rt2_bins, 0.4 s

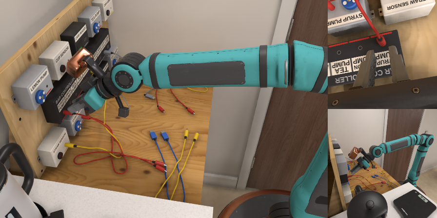R 690 -288 178, 75 -29 -60, 36 93 0, 22. Camera 555 428 738, -13 -75 -65, -98 18 -1

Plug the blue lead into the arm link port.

0 118 130 128 128 128 123 191
